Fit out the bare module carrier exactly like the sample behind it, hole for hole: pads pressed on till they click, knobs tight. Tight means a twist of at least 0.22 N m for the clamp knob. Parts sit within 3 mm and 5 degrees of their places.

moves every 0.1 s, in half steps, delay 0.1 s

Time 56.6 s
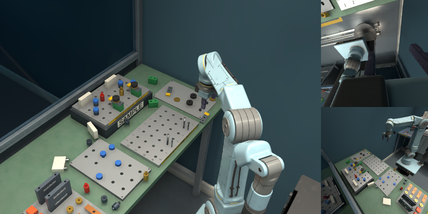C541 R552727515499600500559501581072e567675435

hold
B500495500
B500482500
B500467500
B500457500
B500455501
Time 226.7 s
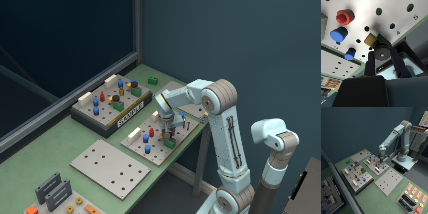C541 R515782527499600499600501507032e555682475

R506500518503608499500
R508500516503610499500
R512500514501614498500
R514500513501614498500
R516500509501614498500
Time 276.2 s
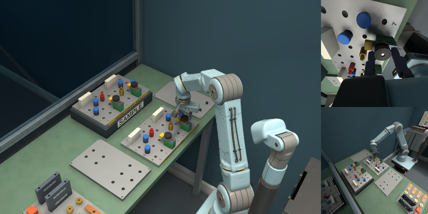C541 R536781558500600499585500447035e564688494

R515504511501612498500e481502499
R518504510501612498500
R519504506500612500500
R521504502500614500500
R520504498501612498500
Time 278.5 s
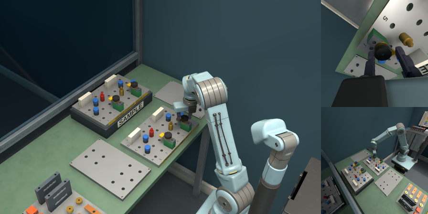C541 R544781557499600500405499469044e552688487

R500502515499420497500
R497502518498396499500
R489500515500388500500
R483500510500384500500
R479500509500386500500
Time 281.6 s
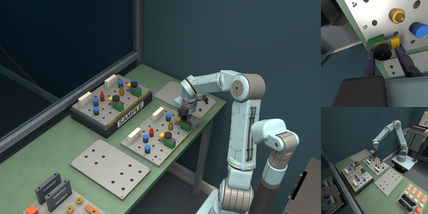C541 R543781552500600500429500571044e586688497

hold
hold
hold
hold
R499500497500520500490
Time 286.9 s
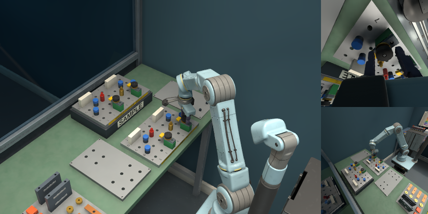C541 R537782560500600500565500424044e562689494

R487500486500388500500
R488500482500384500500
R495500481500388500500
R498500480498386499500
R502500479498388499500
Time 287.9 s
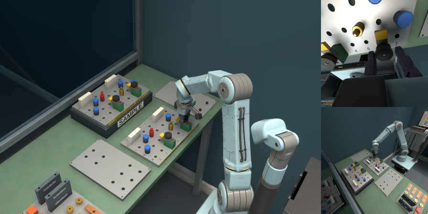C541 R538782550500600500530500595044e576687494

R519500497500398500500
R517500501500400500500
R518500503500398500500
R517500507500396500500
R511500509500412500500
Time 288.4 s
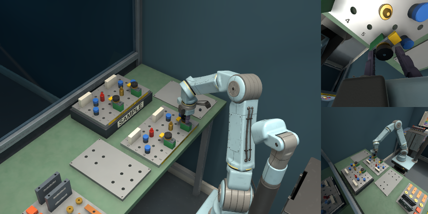C541 R543782551500600500446500584044e584687495

R505500509500452500500
R498500506
hold
hold
R500500500500502500483
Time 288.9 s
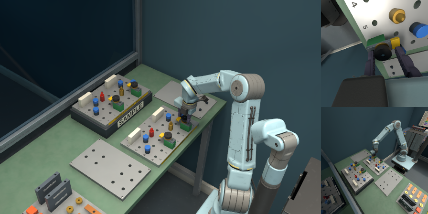C541 R543782552500600500429499571044e585688497

hold
hold
hold
hold
hold
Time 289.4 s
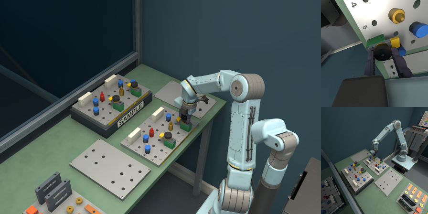C541 R543782552500600501430499571034e585688497

R500500500500502500500
R496500498500534500490
R491500496500578500500
R486500496500600500500e477496493
R486500498500602500500
R485500500500604500500
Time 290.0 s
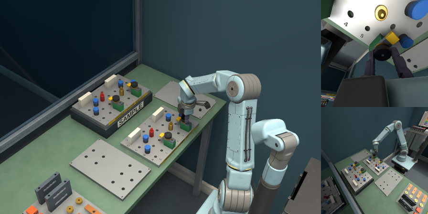C541 R540782551500600500490500600034e580687495

R485500505500604500500
R486500507500606500500
R489500511502606501500
R490500513502608501500
R494500515500610500500
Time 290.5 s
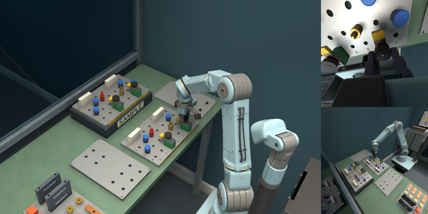C541 R536782553500600500579500562034e572687494

R497500516500610500500
R499500517502608501500e481504503
R504500517502610501500
R508500516500610500500
R511500515500614500500
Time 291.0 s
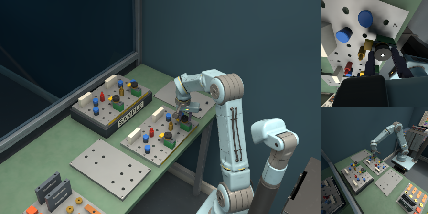C541 R536782557500600500593500463034e565688494

R514500513500616500500
R516500509500614500500
R519500506501614498500
R520500504501614498500
R520500500501614498500e486500492
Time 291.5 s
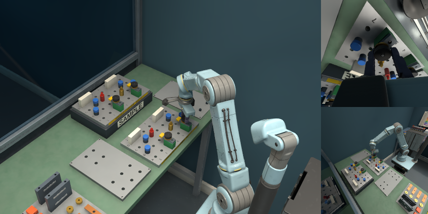C541 R539782560500600500509500400034e559689493

R519500495503612499500
R518500493503612499500
R515500489501614498500
R514500487501616498500
R511500485501608498500
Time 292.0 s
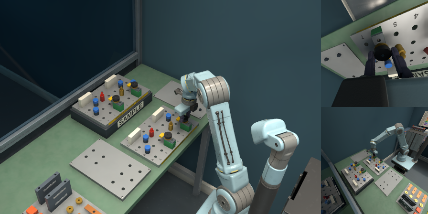C541 R543782558499600500416499445034e554689489

R506500490501572498500
R504500495501526498500
R503500499
hold
R503500499500500500510
R503500499500500500509
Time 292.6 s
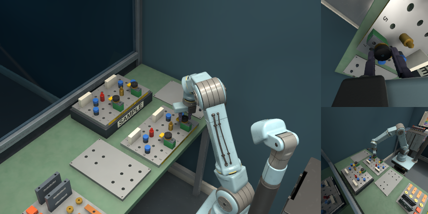C541 R544782557499600500403499475035e551689488

hold
hold
R499500502501494498500
R499500508500458500500
R500502515500416500500
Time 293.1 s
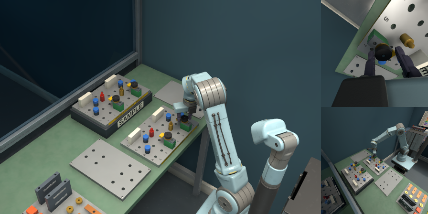C541 R544782557500600500408500461043e552689488

R497500518500394500500e530500521
R487500514498388499500e528502521
R483500510498388499500
R480500507500386500500
R480500502500386500500
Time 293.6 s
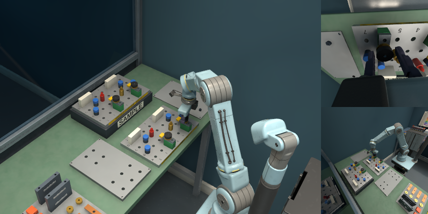C541 R541782560500600500477500403043e559689493

R479500498498384499500
R479500493498386499500
R482500490500386500500
R487500486500386500500
R488500482500386500500e527496503
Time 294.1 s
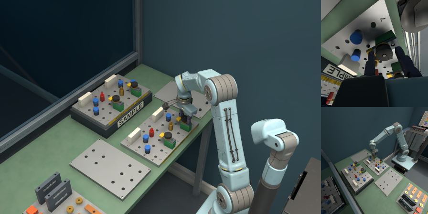C541 R536782559500600500576500435043e563689494

R493500482500388500500
R497500481500386500500
R502500479498388499500
R506500481498392499500
R509500484500394500500
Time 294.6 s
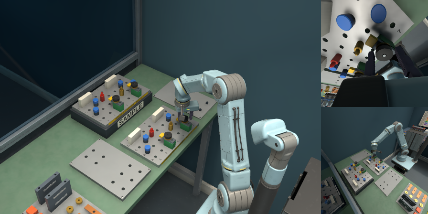C541 R535782554500600500593500537043e571687494

R511500485500392500500
R516500487500392500500
R516500492500396500500e535498504
R517498496500396500500
R520500500500398500500
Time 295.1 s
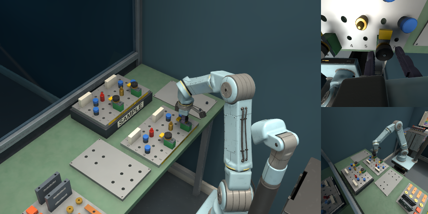C541 R539782550500600500517500599043e579687494

R519502501500398500500
R517500505500396500500
R514500508500404500500
R507500509500442500500
R499500508
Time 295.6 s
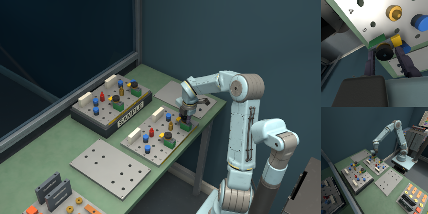C541 R543782552500600500432499573043e586688497

hold
hold
R500500500500500500484
hold
hold
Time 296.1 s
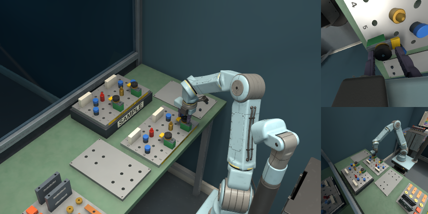C541 R543782552500600500429499571036e586688497

hold
hold
hold
R500500500500508500490
R495500496500544500500
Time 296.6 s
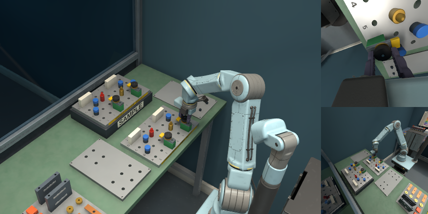C541 R543782552500600500430499571035e586688497

R490500494500584500500
R487500495500600500500
R486500498500602500500e476498494
R485500500500604500500
R485500505500604500500
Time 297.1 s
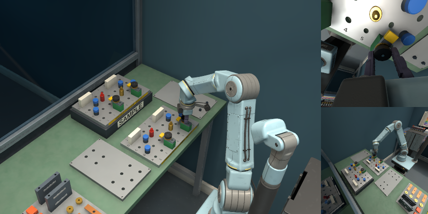C541 R540782551500600500504500600035e578687495

R486500507500604500500
R489500511500606500500
R490500513500608500500
R494500515500610500500
R497500516502608501500
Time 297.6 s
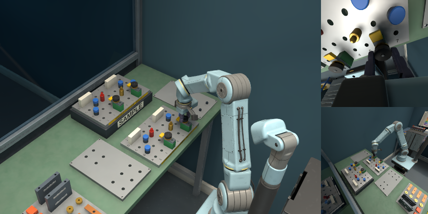C541 R536782554500600500592500540035e570687494

R501500518502612501500
R504500517500612500500e481506503
R508500516500612500500e483506504
R511500515500612500500e480504500
R514500513500614500500e479502498
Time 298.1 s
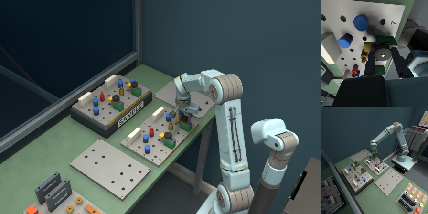C541 R536782558500600500579500438035e564689494

R518500510500614500500e480502496
R519500506500614500500e481500494
R521500502500616500500e482500492
R520500498501612498500e483500489
R519500495501614498500
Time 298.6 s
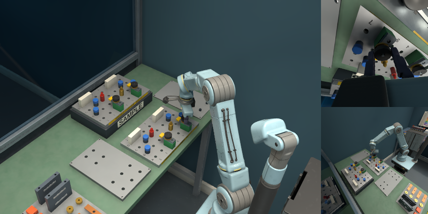C541 R540782560499600500492500400035e558689493

R519500491501614498500
R516500487503614499500
R513500486503612499500
R510500487501598498500
R506500492501556498500
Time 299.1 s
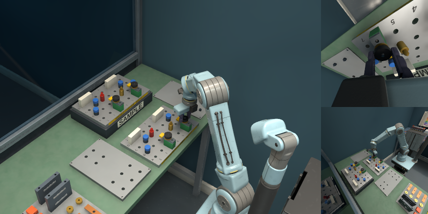C541 R543782557499600500408499460035e552689488

R503500497501516498500
hold
hold
R503500499501500498510
R503500499501500498509
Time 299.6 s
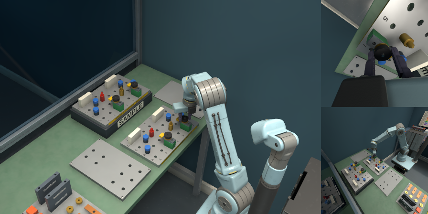C541 R544782557499600500403499475035e551689488

hold
hold
R501500503500484500500
R500500511498444499500
R497500516498408499500
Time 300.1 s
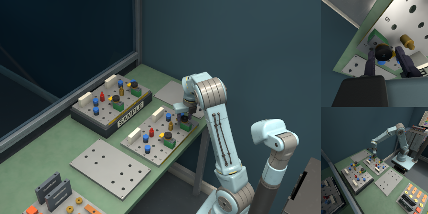C541 R544782558500600500410500457044e553689489

R493502517500390500500
R486500513500386500500e528500521
R481500509498386499500
R481500505498388499500
R480500500499388502500
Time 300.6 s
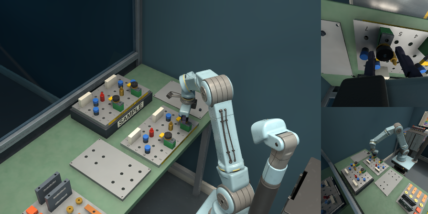C541 R540782561500600500495500400044e559689493

R480500496499386502500
R482500492500386500500
R481500488500386500500
R487500486498388499500
R490500483500386500500
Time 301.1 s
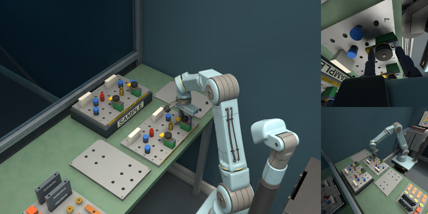C541 R535782558500600500591500459044e564689495

R493500480500388500500e529496499
R498500480500388500500
R503500482500388500500
R508500482500390500500
R511500483500394500500
